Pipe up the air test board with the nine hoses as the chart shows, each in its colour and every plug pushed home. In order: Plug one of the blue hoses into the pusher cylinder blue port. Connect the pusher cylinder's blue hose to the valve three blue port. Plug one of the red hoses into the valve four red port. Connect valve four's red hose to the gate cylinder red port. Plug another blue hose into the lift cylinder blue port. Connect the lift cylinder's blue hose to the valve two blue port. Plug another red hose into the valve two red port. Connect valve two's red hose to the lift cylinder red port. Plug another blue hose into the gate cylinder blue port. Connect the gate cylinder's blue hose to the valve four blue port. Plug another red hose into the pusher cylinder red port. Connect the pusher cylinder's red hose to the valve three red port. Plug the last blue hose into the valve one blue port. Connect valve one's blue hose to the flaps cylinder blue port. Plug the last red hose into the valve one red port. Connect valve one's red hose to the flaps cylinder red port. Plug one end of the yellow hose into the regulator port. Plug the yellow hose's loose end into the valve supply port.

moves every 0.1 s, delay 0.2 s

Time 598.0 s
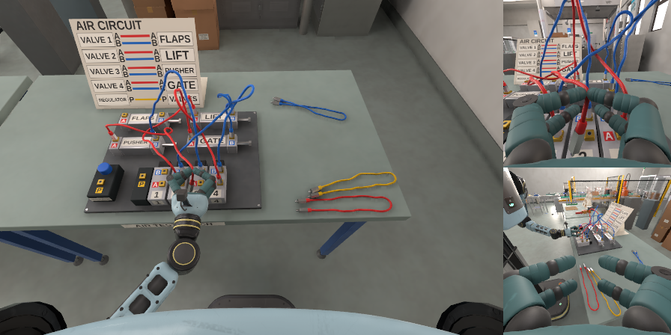C558 R616573311406526524525500597026t519479609i519521609m481521609r481479609e624571236 L463631334500499600600503501000t519507609i519491610m481481626r481520627e422612218 E500557

Lm500497502r500503502
Lm500497502r500503502
Lm500497502r500503502
Lm500497502r500503502
Lm500497502r500503501
Lm500497501
L499499499500499500500m500498501
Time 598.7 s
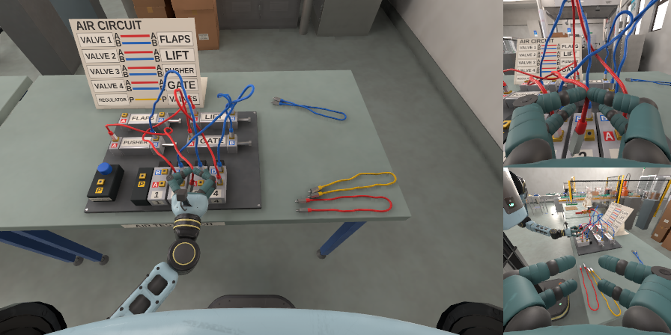C558 R616573311406526524525500597026t519479609i519521609m481521609r481479609e624571236 L463631334500499600600503501000t519507609i519491610m481474630r481527631e422612218 E500557

L498499497497495503500
L498499496493490505500
L497500495490487507500
L497500494488486507500e540500487
L498499494488485507500
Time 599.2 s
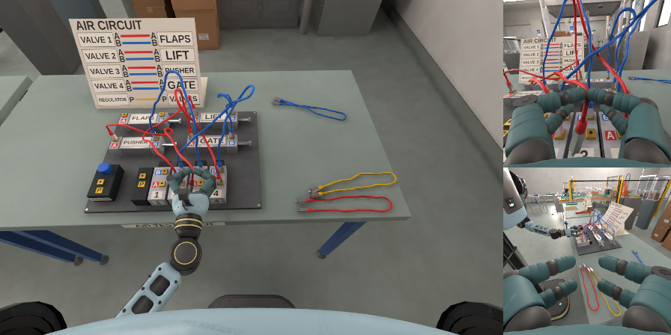C558 R616573311406526524525500597026t519479609i519521609m481521609r481479609e624571236 L463631334495502600600506505000t519507609i519491610m481472631r481528631e427612215 E500557

L497499494488485507500
L497499495489485507500
L498498494489486507500
L498498494489485507500e529500506
